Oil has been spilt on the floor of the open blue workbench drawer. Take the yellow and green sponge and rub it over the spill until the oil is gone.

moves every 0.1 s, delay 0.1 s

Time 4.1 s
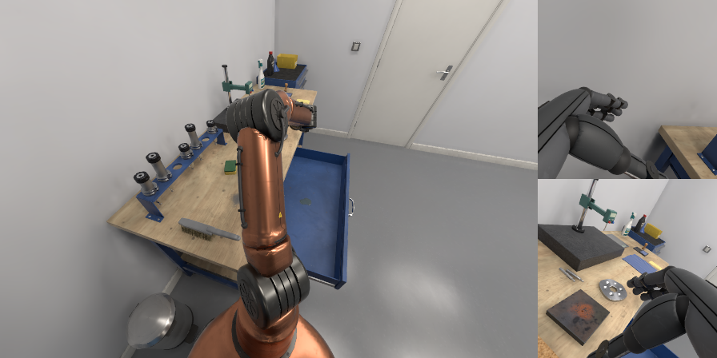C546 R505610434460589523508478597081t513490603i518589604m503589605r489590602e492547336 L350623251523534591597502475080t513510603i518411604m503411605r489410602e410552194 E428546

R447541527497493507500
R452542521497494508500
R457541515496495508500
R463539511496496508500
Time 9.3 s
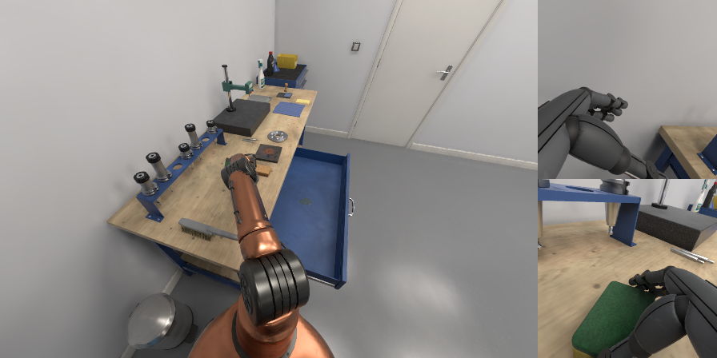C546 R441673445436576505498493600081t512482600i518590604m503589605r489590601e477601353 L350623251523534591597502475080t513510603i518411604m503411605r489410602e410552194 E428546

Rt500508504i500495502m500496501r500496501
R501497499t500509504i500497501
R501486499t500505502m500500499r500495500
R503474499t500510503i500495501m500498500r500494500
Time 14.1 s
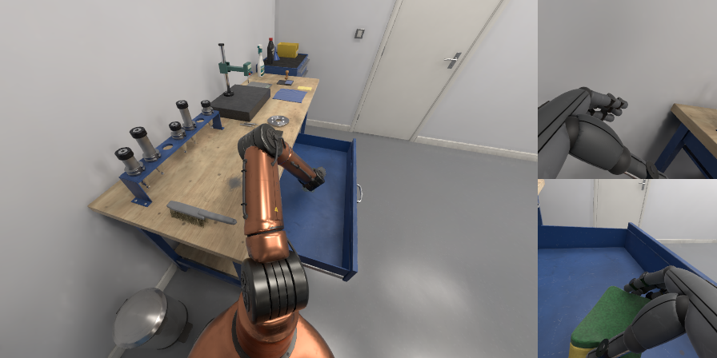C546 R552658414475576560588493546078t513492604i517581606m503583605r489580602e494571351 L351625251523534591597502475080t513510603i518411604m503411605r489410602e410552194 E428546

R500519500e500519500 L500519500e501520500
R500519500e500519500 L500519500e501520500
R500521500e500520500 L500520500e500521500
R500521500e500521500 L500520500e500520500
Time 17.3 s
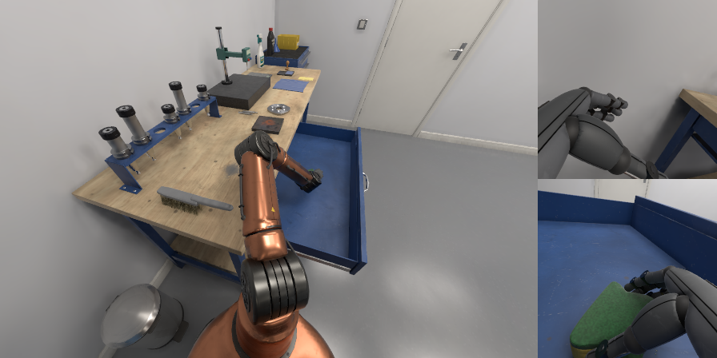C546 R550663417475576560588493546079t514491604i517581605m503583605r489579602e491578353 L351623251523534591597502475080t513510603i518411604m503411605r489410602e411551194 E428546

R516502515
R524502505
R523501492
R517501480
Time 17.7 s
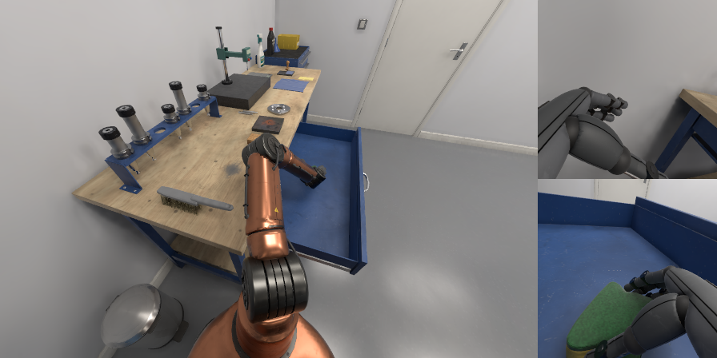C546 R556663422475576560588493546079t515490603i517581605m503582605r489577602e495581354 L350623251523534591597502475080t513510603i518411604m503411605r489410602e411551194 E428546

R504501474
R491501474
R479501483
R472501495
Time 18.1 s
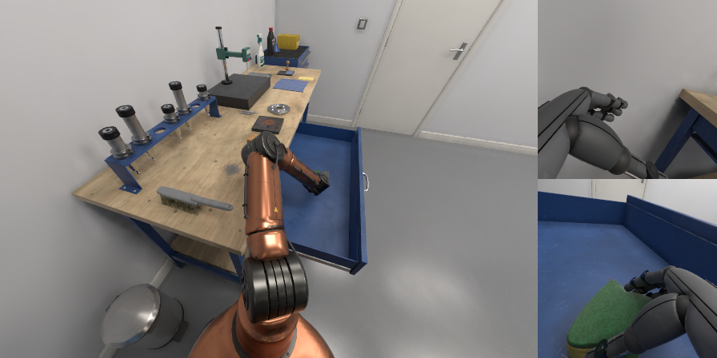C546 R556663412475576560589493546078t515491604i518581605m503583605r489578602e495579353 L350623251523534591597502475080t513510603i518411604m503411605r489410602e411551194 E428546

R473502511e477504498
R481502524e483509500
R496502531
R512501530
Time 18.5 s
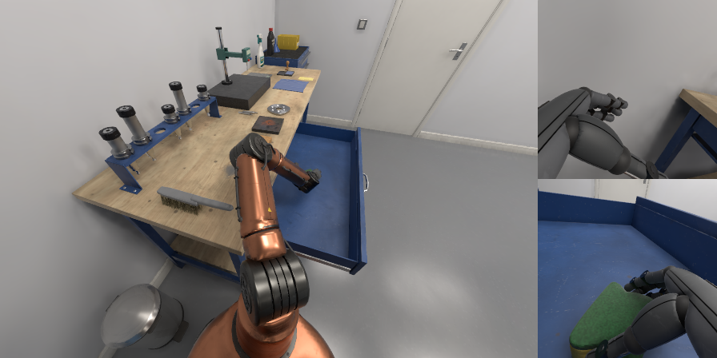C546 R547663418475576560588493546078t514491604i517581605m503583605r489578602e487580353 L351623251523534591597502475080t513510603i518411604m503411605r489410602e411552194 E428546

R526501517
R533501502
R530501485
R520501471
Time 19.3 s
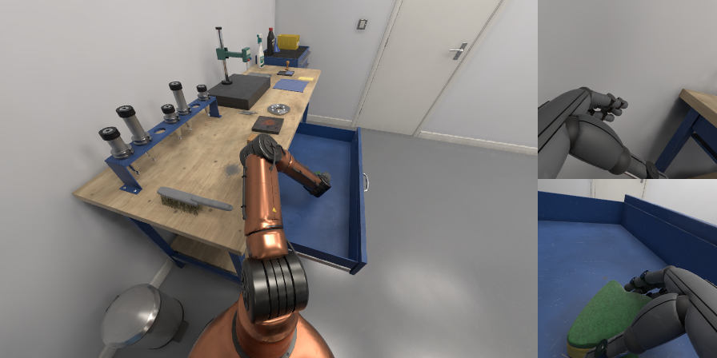C546 R555663410475576560589492546078t515491604i518581605m503583605r489578602e491580353 L350623251523534591597502475080t513510603i518411604m503411605r489410602e410552194 E428546

R467501519e472505496
R479502534
R500501540
R520502535
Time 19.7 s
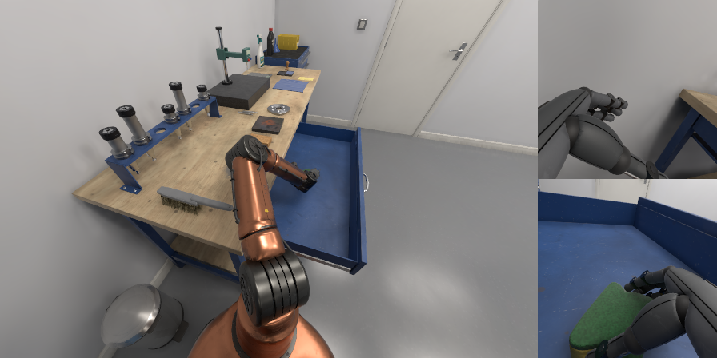C546 R546663419475576560588493546079t514491604i517581605m503583605r489578602e484582352 L351623251523534591597502475080t513510603i518411604m503411605r489410602e411551194 E428546

R536501518
R542501499
R534500476
R519501461
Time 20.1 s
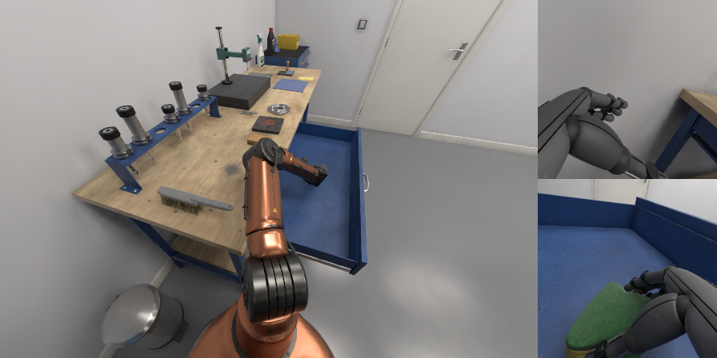C546 R560663424475576560588493546079t515490603i518581605m503582605r489577602e495585355 L350623251523534591597502475080t513510603i518411604m503411605r489410602e410552193 E428546

R497501458
R479499464e480487495
R478490479e483480493
R486478493
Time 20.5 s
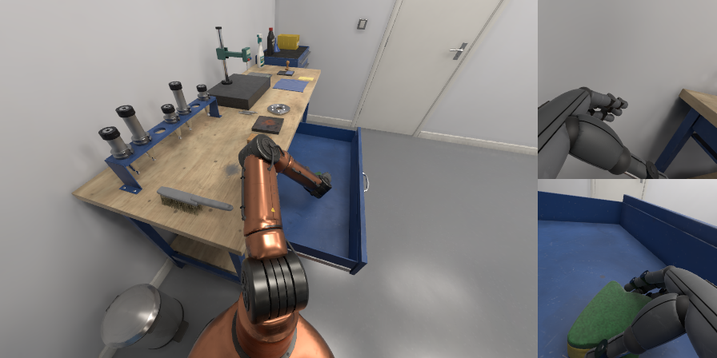C546 R557662408475576560589493546078t515491604i518581605m503583605r489578602e493582354 L351623251523534591597502475080t513510603i518411604m503411605r489410602e411551193 E428546

R490465502
R488457504
R486454504
R487457504
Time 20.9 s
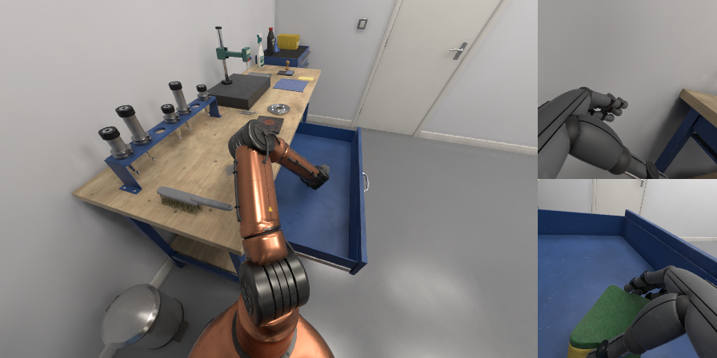C546 R551644409475576560588492546077t513491604i517580605m503582605r489578602e488563346 L350623251523534591597502475080t513510603i518411604m503411605r489410602e411551193 E428546

R490466504
R494477503
R497487502
hold
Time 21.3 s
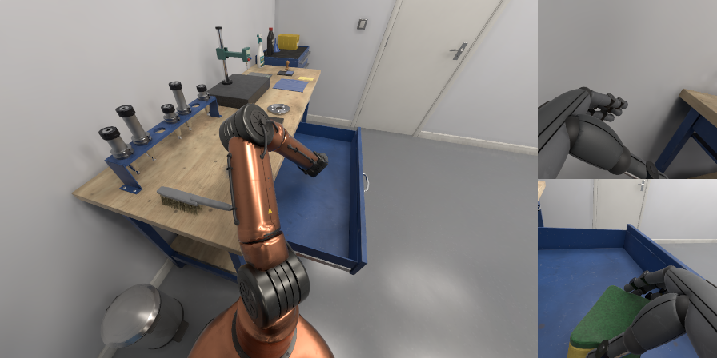C546 R548633410476576560588492546077t513491604i517580605m503582605r489578602e487554340 L350623251523534591597502475080t513510603i518411604m503411605r489410602e411551193 E428546

hold
hold
R494491502500497501500
R486481505500494501500
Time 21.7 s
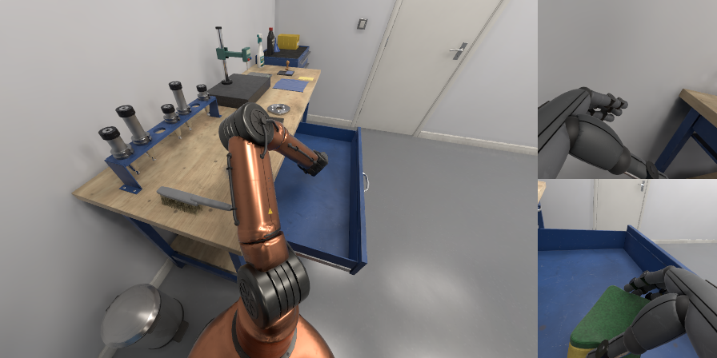C546 R547632411474576559588493548077t513491604i517580605m503582605r489578602e488552339 L350623251523534591597502475080t513510603i518411604m503411605r489410602e411551193 E428546

R479471507500491500500e510471478
R474465509500488500500
R469463511500486500500
R466465512499485500500
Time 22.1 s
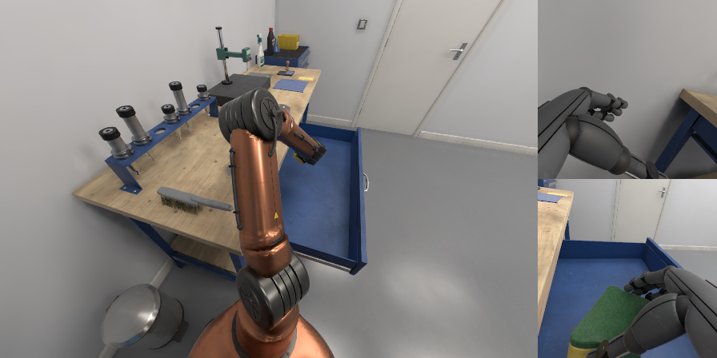C546 R538620414466576555580492559077t513491604i517580605m503582605r489578602e491543331 L350623251523534591597502475080t513510603i518411604m503411605r489410602e410552194 E428546

R463470514499485500500
R460475515500485501500
R455481516500485501500
R453486517500485500500
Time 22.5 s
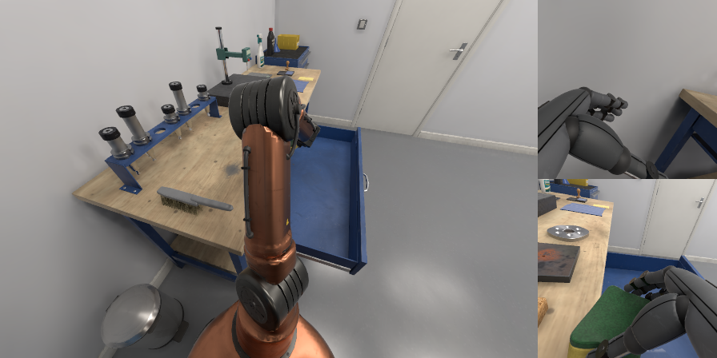C546 R521607419455576546565493575077t513491604i517580605m503582605r489578602e499534321 L350623251523534591597502475080t513510603i518411604m503411605r489410602e410552194 E428546

R452491518500486500500
R453496517500487500500
R452499517501487500500
R452499518501487501500
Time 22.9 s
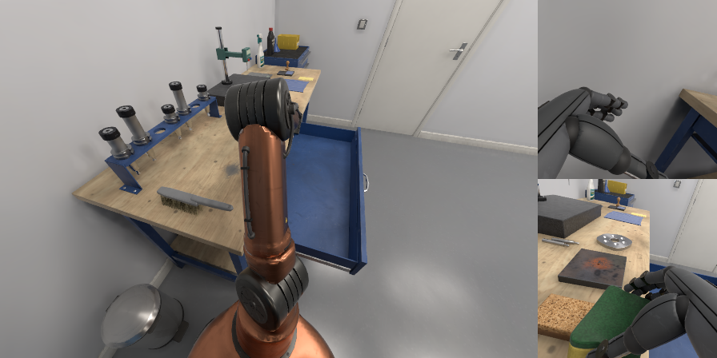C546 R497604427446577535546492588077t513491604i517580605m503582605r489578602e495536323 L350623251523534591597502475080t513510603i518411604m503411605r489410602e410552193 E428546

R451499518500487501500
R452499518500487500500
R452499518500487500500
R451499518500487500500
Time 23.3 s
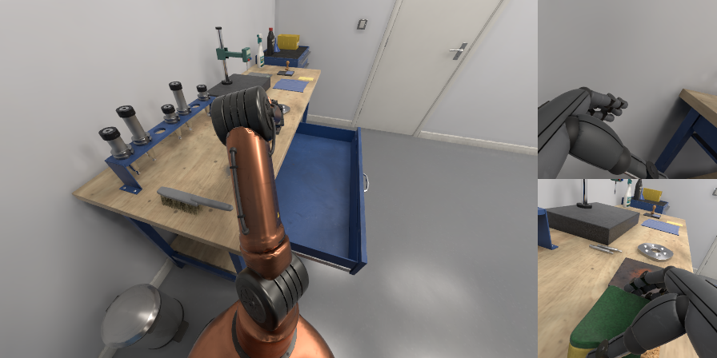C546 R478604433441577525531493595077t513491604i517580605m503582605r489578602e489540328 L350623251523534591597502475080t513510603i518411604m503411605r489410602e410552194 E428546

R451499518501487500500
R452500518501487500500e480526517
R452503518500487501500e481532519
R454509517500488500500
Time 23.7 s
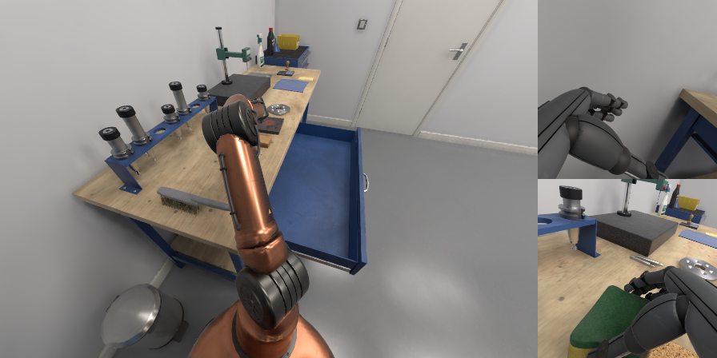C546 R457605440437577513511493599077t513491604i517580605m503582605r489578602e480550335 L350623251523534591597502475080t513510603i518411604m503411605r489410602e410552194 E428546

R463520513501491500500
R474529509501493500500
R486530505
R495527502500499501500
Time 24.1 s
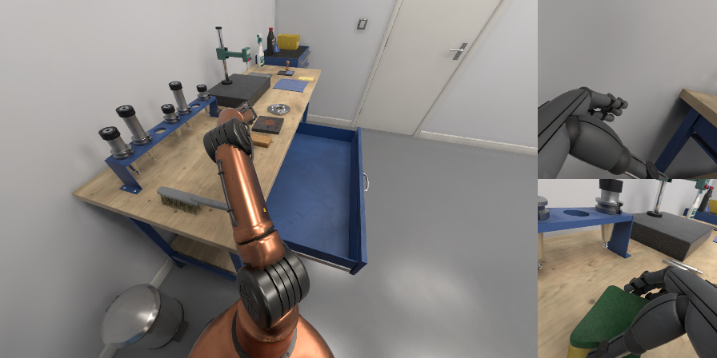C546 R442614445436577504498493600077t513491604i517580605m503582605r489578602e476564343 L351623251523534591597502475080t513510603i518411604m503411605r489410602e411551193 E428546

R499521500
R501516500
R500508500
hold
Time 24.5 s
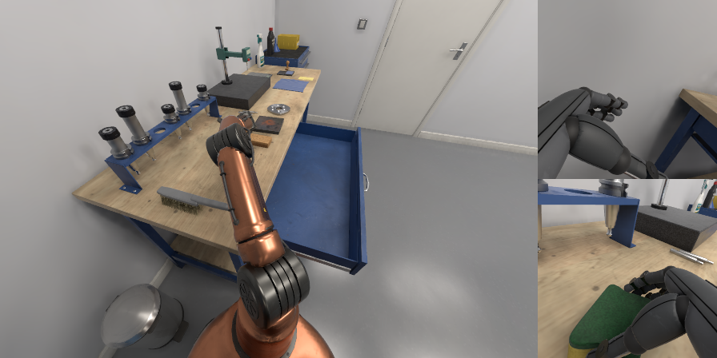C546 R442623445435576504498493600077t514491604i517580605m503582605r489578602e475568345 L350623251523534591597502475080t513510603i518411604m503411605r489410602e410551193 E428546

hold
hold
Rt499503501i500501500m500501500r501500500
Rt499496498i500510497m500509498r500510498
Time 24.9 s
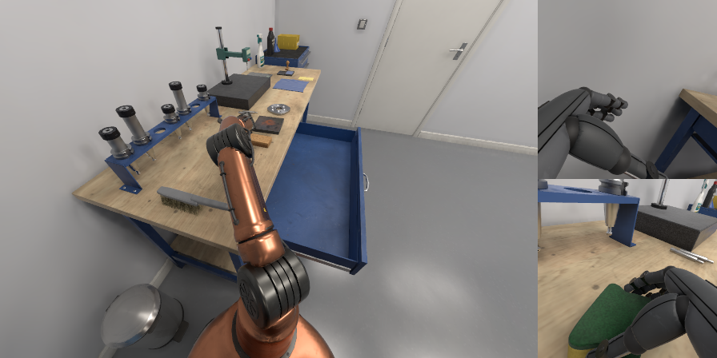C546 R442623445435576504498493600079t514491604i517580605m503583605r489578602e475568345 L350623251523534591597502475080t513510603i518411604m503411605r489410602e410551194 E428546

Rt499489494i500518493m500516494r501516496
Rt501488493i500518492m500516493r500519494
Rt499490493r500516493
Rt499496497m500505498r500509496
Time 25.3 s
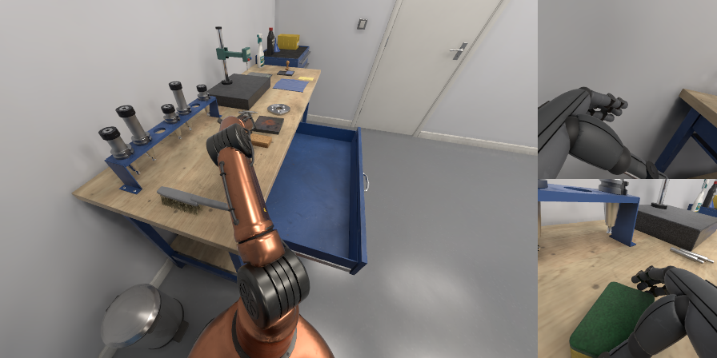C546 R442623445435576504498493600081t514480598i518599598m503599599r489597597e475569345 L350623251523534591597502475080t513510603i518411604m503411605r489410602e410551193 E428546

R504494500t499493495i500510493m500511493r500512491
R510487499t500492493i500509493r500509493
R515479499
R519474498
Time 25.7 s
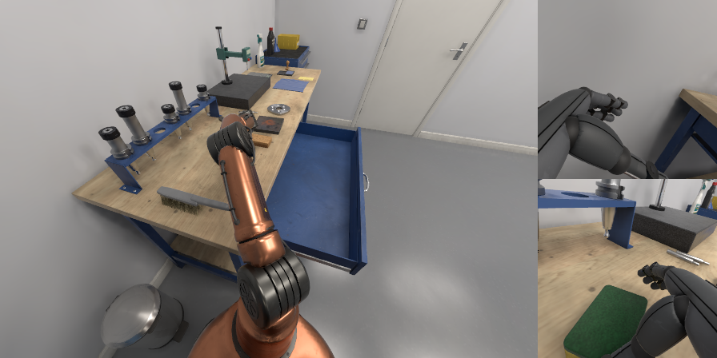C546 R444619445435576504498493600081t513471591i518609591m503610592r489610589e476567345 L351623251523534591597502475080t513510603i518411604m503411605r489410602e411551193 E428546

R522470498t500499499m500500499
R525466498
R526464498e510487495
R525465497
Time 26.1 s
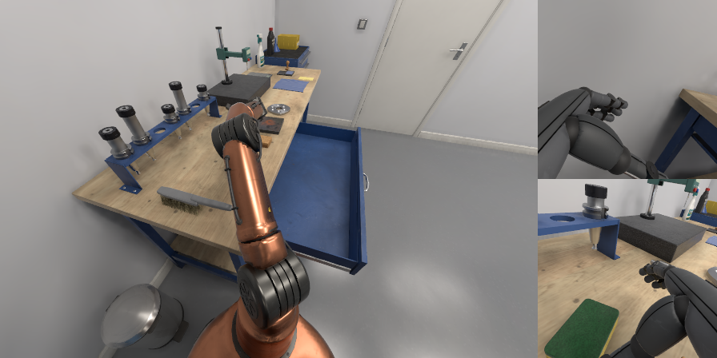C546 R454606444435576505498493600081t513469589i518610590m503610591r489611588e481561343 L350623251523534591597502475080t513510603i518411604m503411605r489410602e410551193 E428546

R521470498
R516478499
R509487499
R504494499
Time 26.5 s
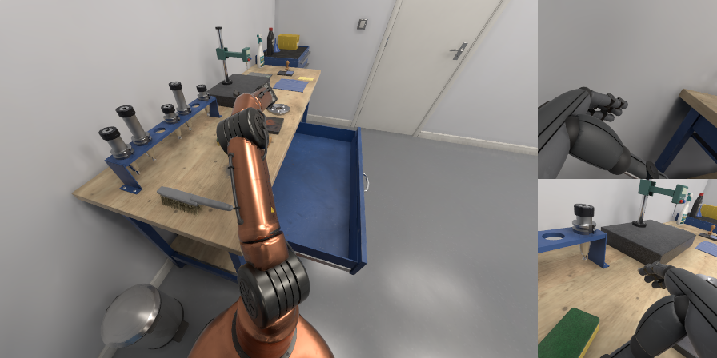C546 R462594444436576504498493600081t513469589i518610590m503610591r489611588e486556341 L350623251523534591597502475080t513510603i518411604m503411605r489410602e410551193 E428546

hold
hold
hold
hold
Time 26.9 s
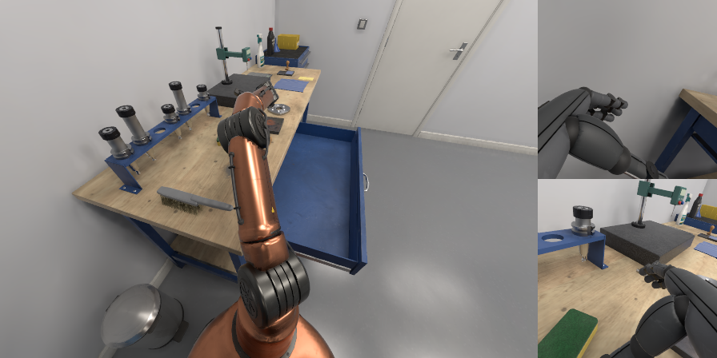C546 R463594444436576504498493600081t513469589i518610590m503610591r489611588e486556341 L350623251523534591597502475080t513510603i518411604m503411605r489410602e410551193 E428546

hold
R499500500
hold
hold
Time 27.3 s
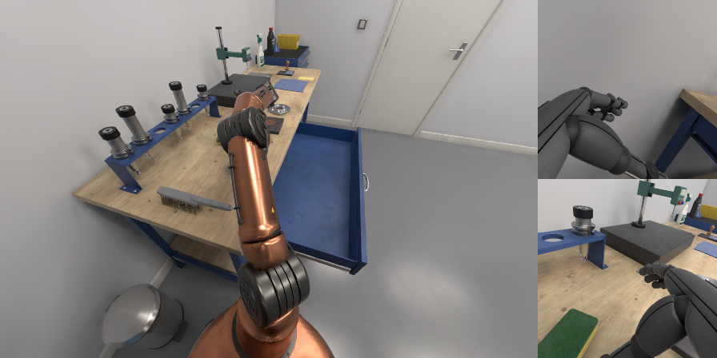C546 R462594444436576504498493600081t513469589i518610590m503610591r489611588e486556341 L350623251523534591597502475080t513510603i518411604m503411605r489410602e410551193 E428546

hold
hold
hold
hold
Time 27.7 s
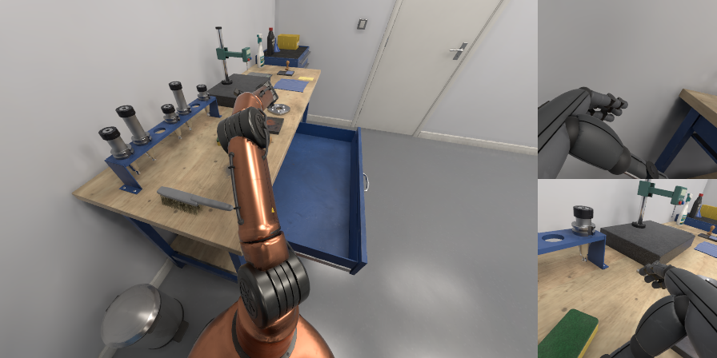C546 R462594444436576504498493600081t513469589i518610590m503610591r489611588e486556341 L350623251523534591597502475080t513510603i518411604m503411605r489410602e410551193 E428546

hold
hold
hold
hold
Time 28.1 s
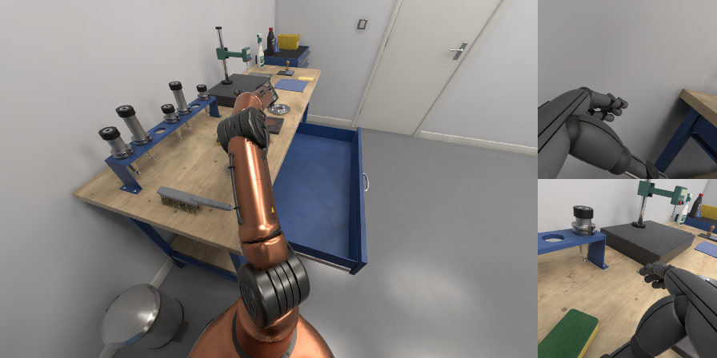C546 R462594444436576504498493600081t513469589i518610590m503610591r489611588e486556341 L350623251523534591597502475080t513510603i518411604m503411605r489410602e410551193 E428546

hold
hold
hold
hold
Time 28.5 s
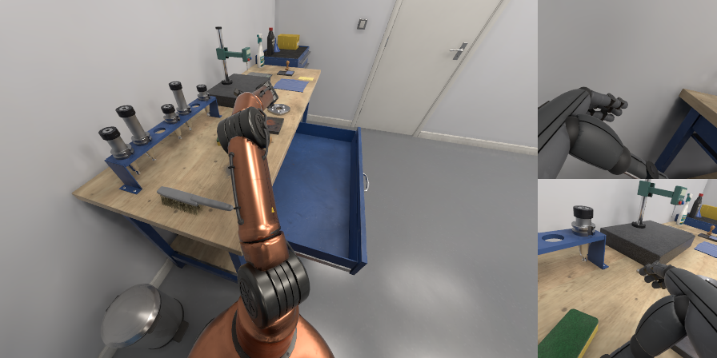C546 R462594444436576504498493600081t513469589i518610590m503610591r489611588e486556341 L350623251523534591597502475080t513510603i518411604m503411605r489410602e410551193 E428546

hold
hold
hold
hold
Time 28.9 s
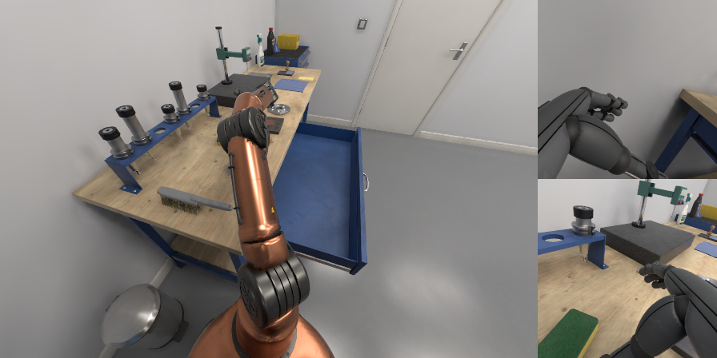C546 R462594444436576504498493600081t513469589i518610590m503610591r489611588e486556341 L350623251523534591597502475080t513510603i518411604m503411605r489410602e410551193 E428546

done
